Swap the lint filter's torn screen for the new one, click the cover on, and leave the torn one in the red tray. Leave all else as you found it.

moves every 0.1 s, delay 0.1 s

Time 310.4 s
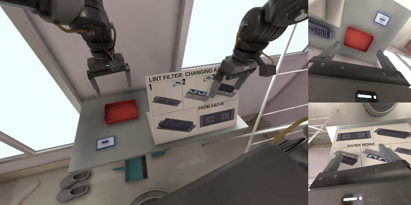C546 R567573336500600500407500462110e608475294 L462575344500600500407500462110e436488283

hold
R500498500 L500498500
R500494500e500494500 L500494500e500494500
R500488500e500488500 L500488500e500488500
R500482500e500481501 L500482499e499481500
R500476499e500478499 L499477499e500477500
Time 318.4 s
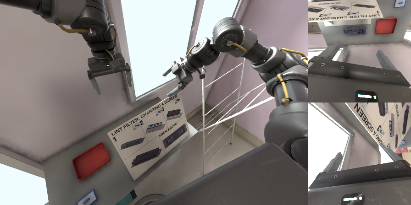C546 R515589367442580515515528405110e609552339 L462576344500600500407500462110e436488283

hold
hold
hold
hold
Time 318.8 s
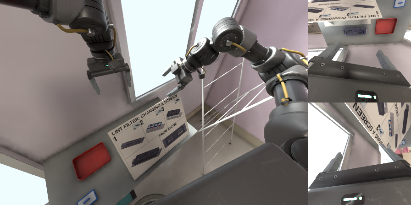C546 R515588367442580515515528405110e610552341 L462575344500600500407500462110e436488284

hold
hold
hold
hold
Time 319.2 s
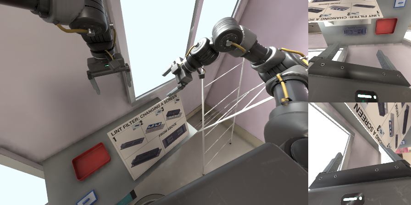C546 R515589367442580515515528405110e609552340 L462575344500600500407500462110e435488283

hold
R490506501502493498460e490497507 L499511499499493498460
R478512502505486496460e480493511 L497523498499486495460
R465518503507479493460e467487519 L493535497498479493460
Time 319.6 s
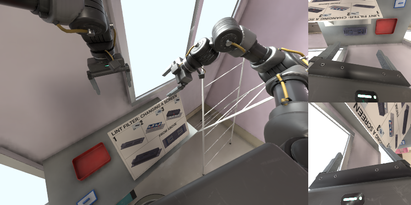C546 R514589367443581514517529406106e608552341 L461576344501600500408500460110e434488284

R458520505508475492466e459483520 L490540497498476492500
R455522505509473491500e451486521 L490544496498474491500
R456523504510472491500e445490519 L491543496498474491500
R460523502510473491500 L493542496498474491460
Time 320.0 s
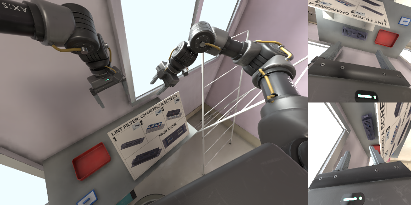C546 R500597369448585505549535420058e594546348 L459592343511599499425507434097e422498289

R461523502510473492500 L494542496498474492472
R465525501509473492500 L493542497498474492500
R467527500509473491500 L492543498498474491500
R471529497510473491500 L491543498498474491500
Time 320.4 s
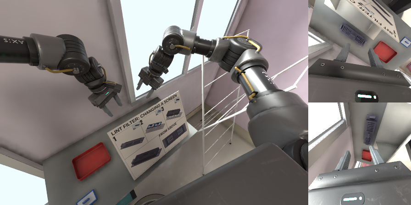C546 R484606370457590498578536448058e572545354 L456608341522598502454512412055e407512293

R474532494510472491500 L491543497498474491500
R479535492510472492500 L492542497498474492500
R482538490509472492500 L493542498498474492500
R486540488509473492500 L493542499498474491500
